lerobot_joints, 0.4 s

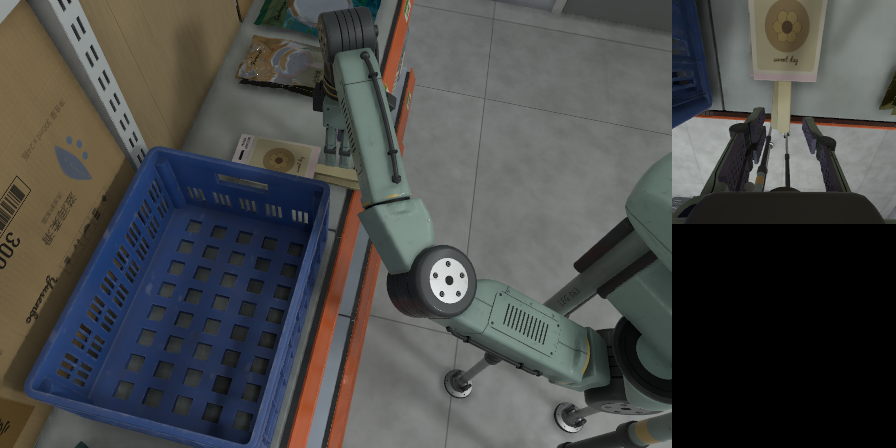R joints 40 113 76 60 -105 -113 -66, 391 -562 1046, -1 1 -100, -66 -75 0, 48. Torso joints 580. Camera 722 -97 1766, -29 -40 -87, -85 53 4
{"j1.pos": 40.5, "j2.pos": 112.6, "j3.pos": 75.7, "j4.pos": 60.5, "j5.pos": -104.6, "j6.pos": -113.3, "j7.pos": -65.7, "grip.pos": 40, "t1.pos": 580.2}

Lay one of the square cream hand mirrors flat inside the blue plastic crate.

{"j1.pos": 40.2, "j2.pos": 110.0, "j3.pos": 76.5, "j4.pos": 60.8, "j5.pos": -101.8, "j6.pos": -110.8, "j7.pos": -62.2, "grip.pos": 40, "t1.pos": 580.2}
